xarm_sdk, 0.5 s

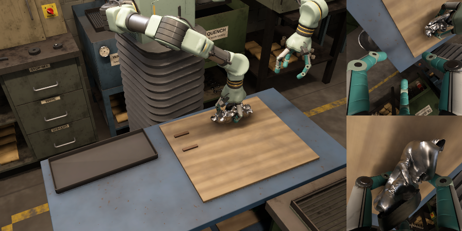R 484 42 27, 0 0 -100, -98 19 0, 52, tips 0 -32 146, 30 18 147, -31 18 147. L 536 269 181, -5 -25 -97, -19 -95 26, 84, tips 0 50 147, 43 -25 147, -43 -25 147. Camera 1253 -711 921, -65 40 -64, 55 83 -4
right.set_servo_cartesian([484.1, 41.7, 27.2, 179.9, 0.1, -100.8])
right.set_gripper_position(313)
right.move_thumb(0.0, -31.6, 146.4)
right.move_index(30.3, 17.6, 146.6)
right.move_middle(-31.2, 17.6, 147.1)
left.set_servo_cartesian([536.3, 268.9, 181.5, 165.0, 0.1, -11.1])
left.set_gripper_position(500)
left.move_thumb(0.0, 50.0, 146.6)
left.move_index(43.0, -24.8, 146.7)
left.move_middle(-43.3, -24.7, 147.1)

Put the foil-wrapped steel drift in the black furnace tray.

right.set_servo_cartesian([483.9, 40.8, 25.2, 180.0, -0.1, -100.7])
right.set_gripper_position(55)
right.move_thumb(0.0, -13.6, 140.9)
right.move_index(9.2, 5.2, 138.4)
right.move_middle(-9.0, 5.1, 138.4)
left.set_servo_cartesian([536.6, 268.9, 181.4, 165.0, 0.1, -11.1])
left.set_gripper_position(501)
left.move_thumb(0.0, 50.3, 146.6)
left.move_index(42.9, -25.3, 146.7)
left.move_middle(-43.7, -24.8, 147.1)
